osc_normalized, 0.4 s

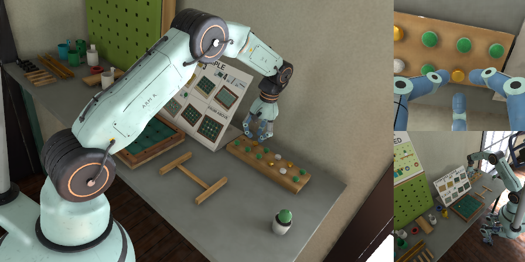R 536 -223 83, 0 0 -100, 54 84 0, 28, tips 0 -22 146, 19 11 146, -19 11 146. Base. Camera -320 -393 678, 73 35 -59, 50 -86 12

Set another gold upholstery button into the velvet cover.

[0.032, -0.015, -0.210, 0.000, 0.000, 0.000, 0.60, 0.000, 0.000, 0.000, 0.000, 0.000, 0.000, 0.000, 0.000, 0.000, 0.000, 0.000, 0.000]
